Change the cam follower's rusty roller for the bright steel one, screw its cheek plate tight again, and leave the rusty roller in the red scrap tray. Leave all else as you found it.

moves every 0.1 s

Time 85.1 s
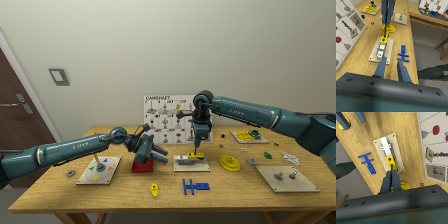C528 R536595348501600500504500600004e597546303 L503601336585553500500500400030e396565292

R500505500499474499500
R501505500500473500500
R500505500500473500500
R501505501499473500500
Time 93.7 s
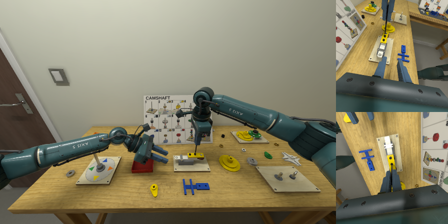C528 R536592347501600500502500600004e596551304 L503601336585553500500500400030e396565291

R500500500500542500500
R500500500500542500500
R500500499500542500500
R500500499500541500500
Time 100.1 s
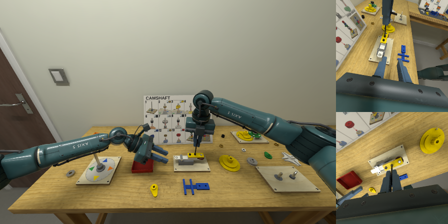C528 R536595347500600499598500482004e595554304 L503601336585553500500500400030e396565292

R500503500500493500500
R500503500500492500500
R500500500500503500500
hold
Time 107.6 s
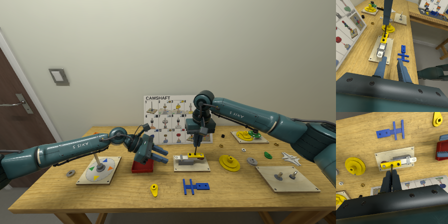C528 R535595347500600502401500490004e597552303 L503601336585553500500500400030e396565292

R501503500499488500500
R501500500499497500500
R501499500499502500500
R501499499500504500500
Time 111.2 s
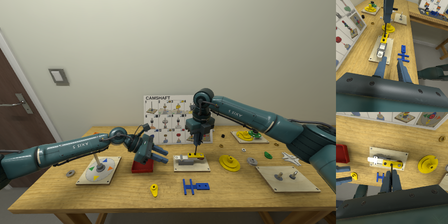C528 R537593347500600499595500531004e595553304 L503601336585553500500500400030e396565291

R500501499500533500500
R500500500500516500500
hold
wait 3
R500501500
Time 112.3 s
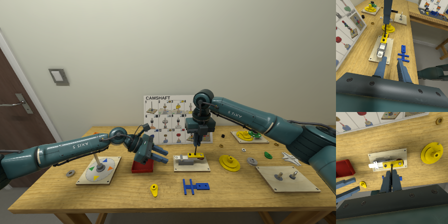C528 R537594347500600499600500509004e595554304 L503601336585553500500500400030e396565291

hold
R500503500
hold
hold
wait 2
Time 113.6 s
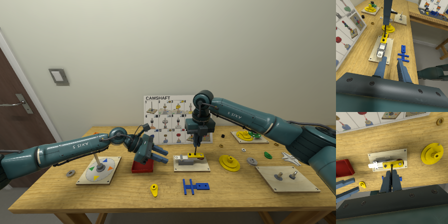C528 R537595347500600499599500513004e595554304 L503601336585553500500500400030e396565292

R500505499500476499500
R500505500500474499500
R501505500499474500500
R500505500499474500500
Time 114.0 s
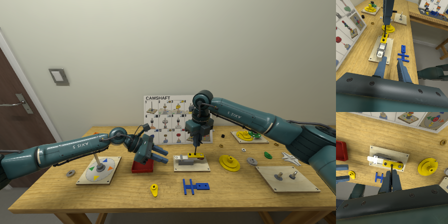C528 R536595347500600499588500548004e595554304 L503601336585553500500500400030e396565292

R501505500500473500500
R501505500500474500500
R501505500499474500500
R500505500499473499500
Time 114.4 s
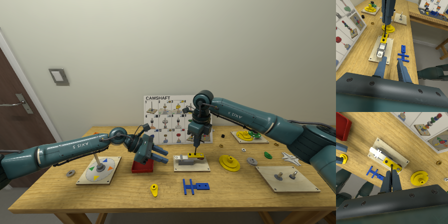C528 R536595347500600500562500579004e596553304 L503601336585553500500500400030e396565292

R500505500500473499500
R501506500500474500500
R500505500499474500500
R501505500499473500500
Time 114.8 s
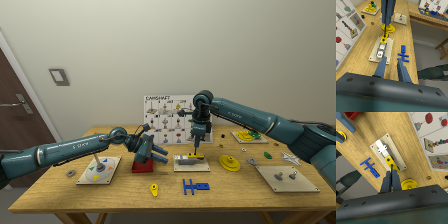C528 R536595348501600500526500597004e596553304 L503601336585553500500500400030e396565292

R500505500499473500500
R501505500500473500500
R500505500500473499500
R500505500499474499500
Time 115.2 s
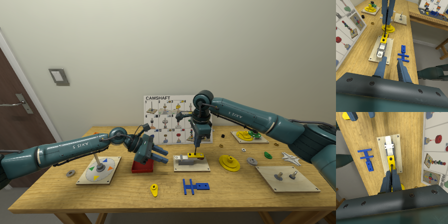C528 R536595348501600501486499599004e596553304 L503601336585553500500500400030e396565292

R501505500499474500500
R501505500500474500500
R501505500500473500500
R501505501499473500500
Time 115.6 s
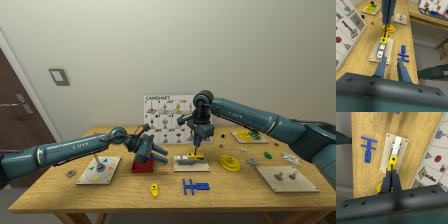C528 R536595348501600501448499586004e596552303 L503601336585553500500500400030e396565292

R500505500499474499500
R500505500500474499500
R500505500500473500500
R500505500500473500500
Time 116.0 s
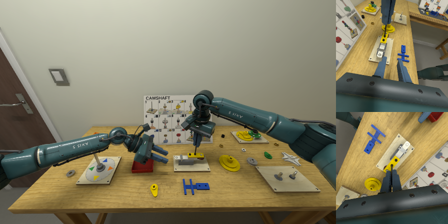C528 R536595347501600501419500559004e596552303 L503601336585553500500500400030e396565292

R500505500500473500500
R500506500499474500500
R500505500499474500500
R501505500500474500500
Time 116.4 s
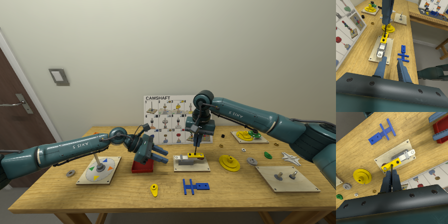C528 R535595347500600501403500523004e596552303 L503601336585553500500500400030e396565292

R501505500500473500500
R501505499500473500500
R500503499500481499500
R500500500499493499500
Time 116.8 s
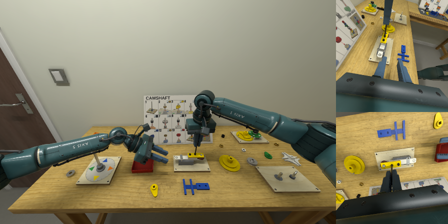C528 R535595347500600502401500487004e597552303 L503601336585553500500500400030e396565292

R500499499499501500500
R500499499500504500500
R500498499500504500500
R500497500
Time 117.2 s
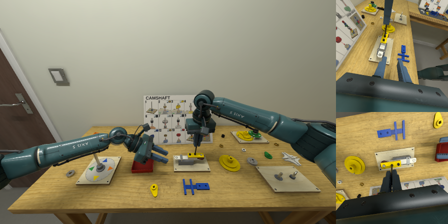C528 R535595347500600502400500491004e597552303 L503601336585553500500500400030e396565291

R500496500
R500496500
hold
hold
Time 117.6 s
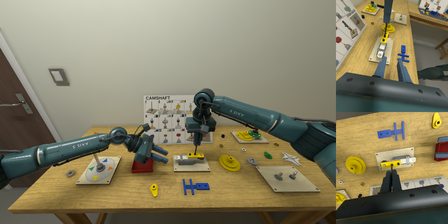C528 R535593347500600501400500491004e597551303 L503601336585553500500500400030e396565291

R500500500
hold
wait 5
R500500500500510500500
R500500500500527500500
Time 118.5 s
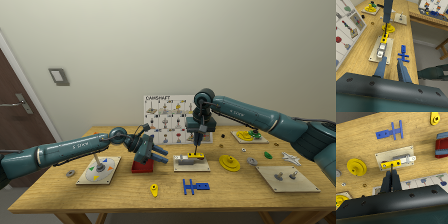C528 R535593347500600501400500504004e597551303 L503601336585553500500500400030e396565291

R500500500500537500500
R500500500500540500500
R500500500500542500500
R500501499500543500500
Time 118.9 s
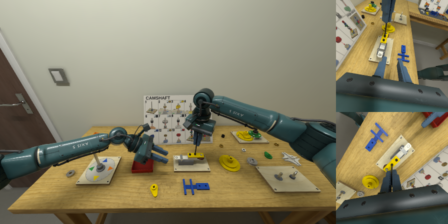C528 R536593347501600501421500561004e596551303 L503601336585553500500500400030e396565291

R500501499500541500500
R500500500500541500500
R500500500500542500500
R500500500500542500500
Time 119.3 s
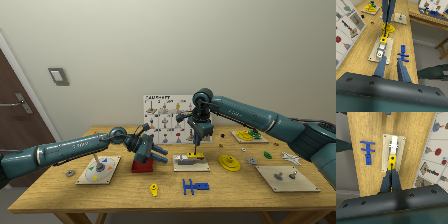C528 R536593347501600500473500596004e596552304 L503601336585553500500500400030e396565291

R500500500500542500500
R499500500500542500500
R499500500500542500500
R500500500500542500500
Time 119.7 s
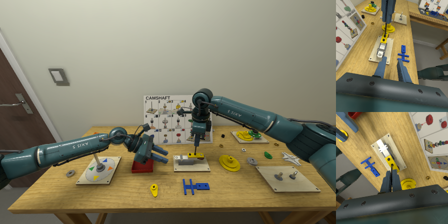C528 R536593347501600499536500593004e595552304 L503601336585553500500500400030e396565291

R501500500500542500500
R500500500500542500500
R500500500500541500500
R500500500500542500500
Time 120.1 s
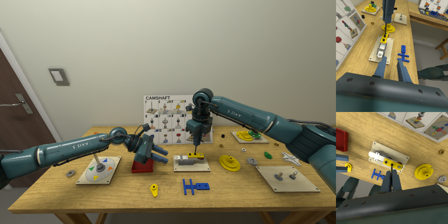C528 R536593347501600499585500553004e595553304 L503601336585553500500500400030e396565291

R500500500500542500500
R500500499500541500500
R500499499500532500500
R500499500500516500500
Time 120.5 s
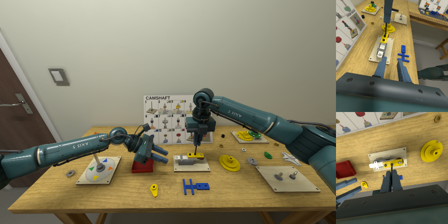C528 R536593346500600499600500503004e595554304 L503601336585553500500500400030e396565291

hold
hold
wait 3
R500500501
hold
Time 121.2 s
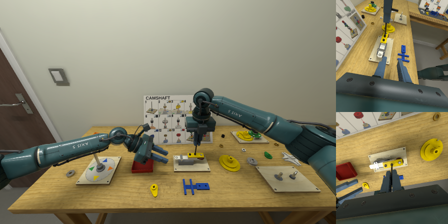C528 R536593347500600499600500502004e595554304 L503601336585553500500500400030e396565291

R501500501
hold
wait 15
R499501500
R499502500
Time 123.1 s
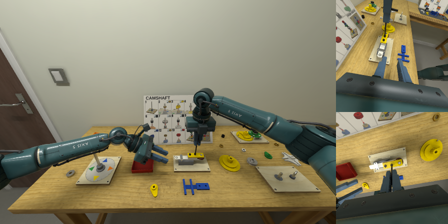C528 R537593347500600499600500502004e595554304 L503601336585553500500500400030e396565291

R500503500
R500503500
R500502500
R500503500
hold
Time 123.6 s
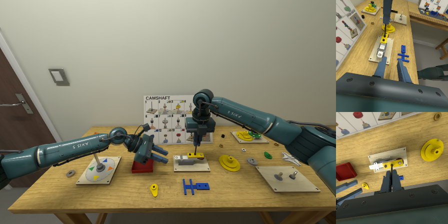C528 R536594347500600499600500502004e595554304 L503601336585553500500500400030e396565292

hold
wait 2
R500501500
R500502500
R500503500
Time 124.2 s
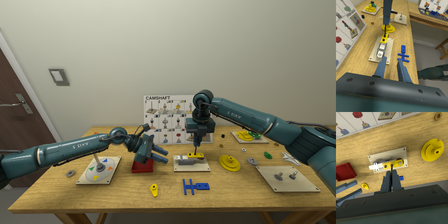C528 R536595347500600499600500502004e595555304 L503601336585553500500500400030e396565291

hold
R501504500
R501505500
R501505500500494500500
R500505500500483499500
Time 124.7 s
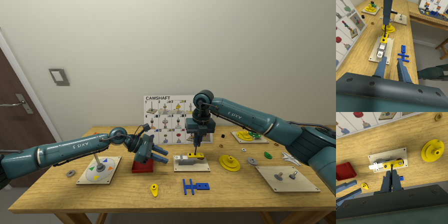C528 R537595347499600499600501506004e595555304 L503601336585553500500500400030e396565292

R500505500500476499500
R501505500499474500500
R500505500499474500500
R501505500500473500500
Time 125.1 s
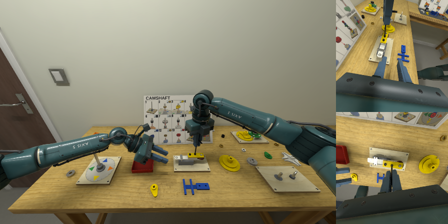C528 R536595347500600499591500541004e595554304 L503601336585553500500500400030e396565292

R501505500500473500500
R501505500499474500500
R500505500499474499500
R500505500500473499500
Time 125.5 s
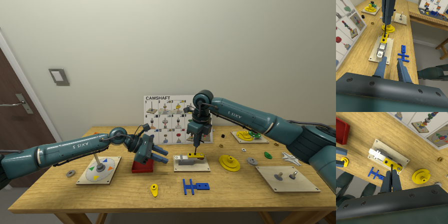C528 R536595347501600499567500574004e595554304 L503601336585553500500500400030e396565292

R501505500500473500500
R500505500499474500500
R500506500499474500500
R500505500499474500500
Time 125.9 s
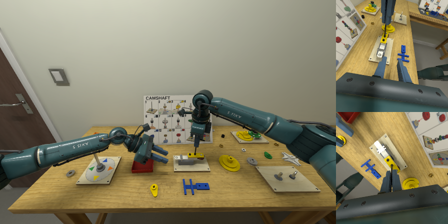C528 R536595347501600500538500593004e595553304 L503601336585553500500500400030e396565292

R500505500500473500500
R501505500500473500500
R501505501499474500500
R501505500499473500500
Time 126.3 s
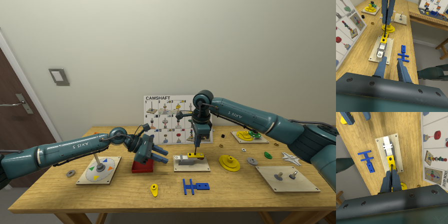C528 R536595348501600500494500600004e596553304 L503601336585553500500500400030e396565292

R501505500500473500500
R501505500500473500500
R500505500500474499500
R500505500500474499500
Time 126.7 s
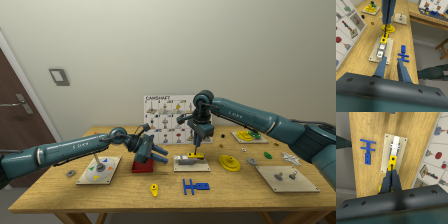C528 R536595348501600501455499589004e596553304 L503601336585553500500500400030e396565292

R501506501499473500500
R501505500499473500500
R501505500500473500500
R500505500500474499500
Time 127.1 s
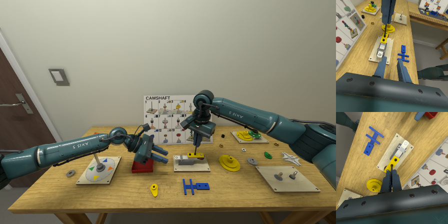C528 R536595347500600501423499564004e596552303 L503601336585553500500500400030e396565292

R500506500500474499500
R500505500499473500500
R500505500499473500500
R501505500500473500500
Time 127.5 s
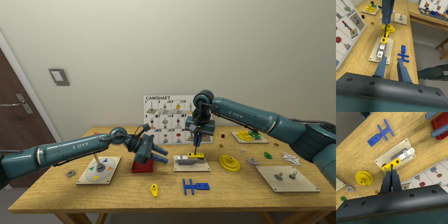C528 R535595347500600501404500529004e596552303 L503601336585553500500500400030e396565292

R501505500500474500500
R501506500499474500500
R501503500499481500500
R500500499500493499500
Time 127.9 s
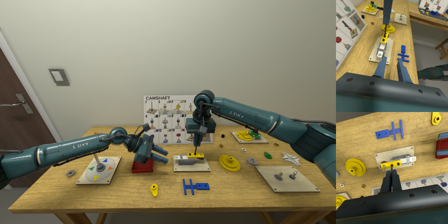C528 R536595347499600501400499494004e597552303 L503601336585553500500500400030e396565292

R500499499500501499500
R500499499500504500500
R500498500499504500500
R500497500
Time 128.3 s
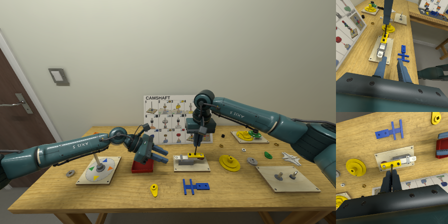C528 R535594347500600501400500498004e597552303 L503601336585553500500500400030e396565291

R500496500
R500496500
hold
hold
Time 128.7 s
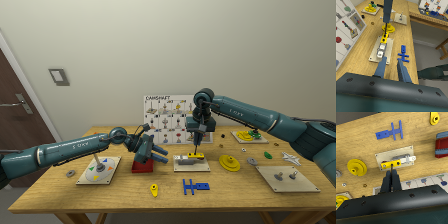C528 R535593347500600501400500498004e596551303 L503601336585553500500500400030e396565291

hold
R500500500
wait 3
R500500500500510500500
R500500500500527500500
R500500500500538500500
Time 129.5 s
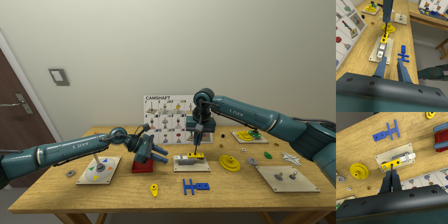C528 R535593347500600501402500518004e596551303 L503601336585553500500500400030e396565291

R501500500500541500500
R501500500500542500500
R500500500500541500500
R500500499500541500500
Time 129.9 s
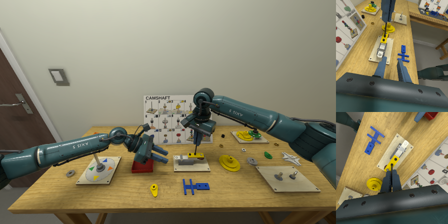C528 R536593347501600501431500572004e596552303 L503601336585553500500500400030e396565291

R500500499500542500500
R500500500500541500500
R500500500500541500500
R500500500500542500500
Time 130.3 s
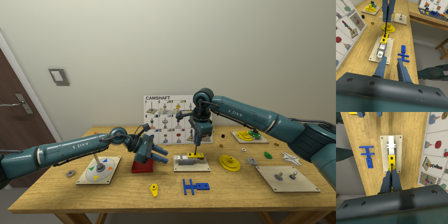C528 R536593347501600500488500599004e596552304 L503601336585553500500500400030e396565291

R500500500500542500500
R500500500500542500500
R500500500500542500500
R500500500500541500500
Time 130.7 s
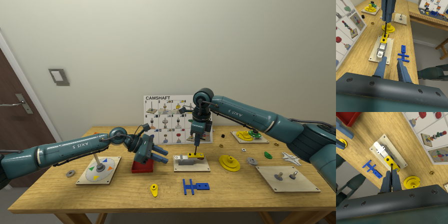C528 R536593347501600499550500586004e595553304 L503601336585553500500500400030e396565291

R499500500500541499500
R499500500500541499500
R500500500500542500500
R500500500500542500500
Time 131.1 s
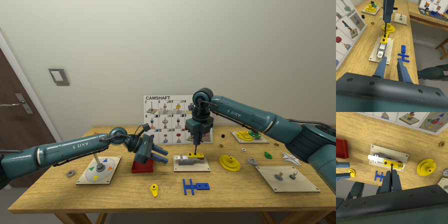C528 R536593347501600499592500540004e595553304 L503601336585553500500500400030e396565291

R500500500500542500500e501495500
R500500500500532500500e503490499
R500499499500515500500
R500500499500504500500
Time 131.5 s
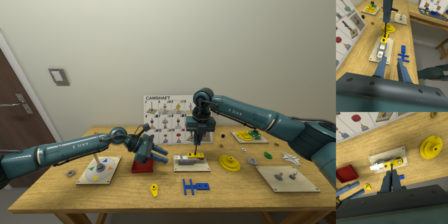C528 R536593347500600499600500495004e595551304 L503601336585553500500500400030e396565291

R500501500
hold
hold
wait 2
R500502500
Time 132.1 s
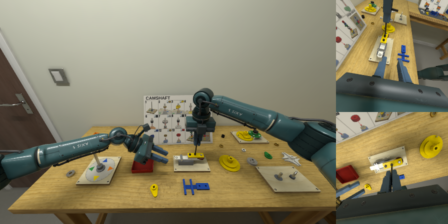C528 R536593347500600498600500495004e595551304 L503602336585553500500500400030e396565291

R500503500
R500503500
R500503500
R500503500
hold
